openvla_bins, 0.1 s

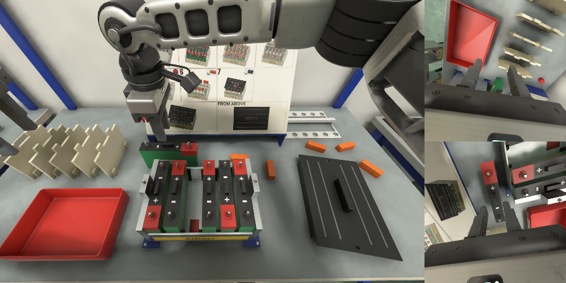R -116 -27 396, 0 66 75, -2 75 -66, 30. L -342 -10 295, 0 66 75, -15 -74 65, 50. Base. Head 0 49. Camera 432, 0 -66 -75

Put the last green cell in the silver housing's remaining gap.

128 128 128 128 128 128 69 128 128 128 128 128 128 115 128 128 128 128 128
